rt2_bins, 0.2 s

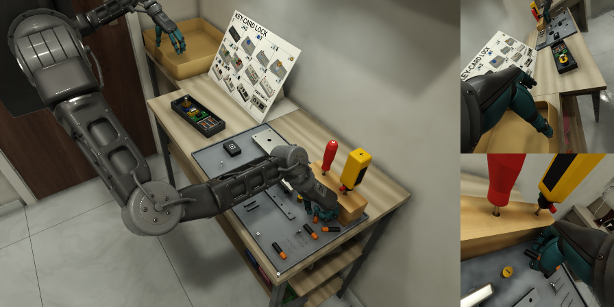R 510 -562 26, 0 0 -100, 61 -79 0, 24, tips 15 27 124, 24 66 125, 7 67 125, -10 40 66. L 473 336 153, 0 -1 -100, -42 91 -1, 96, tips 15 12 123, 21 -106 124, 4 -106 125, -13 -107 122. Base. Camera 33 -870 783, 37 60 -71, 85 -53 -1

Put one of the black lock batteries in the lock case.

0 128 128 124 128 128 128 190 128 128 128 128 128 128 128 128 128 128 128 128 128 128 128 128 128 128 0 128 128 128 128 128 128 128 128 128 128 128 128 128 128 128
